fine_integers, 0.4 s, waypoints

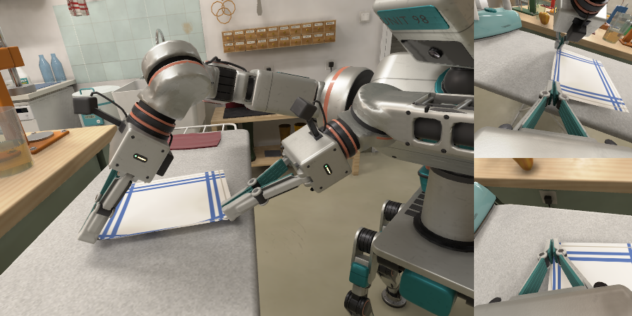R 880 -317 917, 59 -25 -77, -39 -92 0, 2. L 702 -191 915, 73 -51 -45, -57 -82 1, 2. Camera 958 119 1176, -61 -69 -40, -72 69 -10
88048,-31737,91712,27720,-5686,10003,160,70178,-19051,91501,23268,-7278,14227,173

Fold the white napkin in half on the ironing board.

89640,-30745,91679,27296,-4946,11480,277,72587,-17339,91536,23003,-7723,14090,523
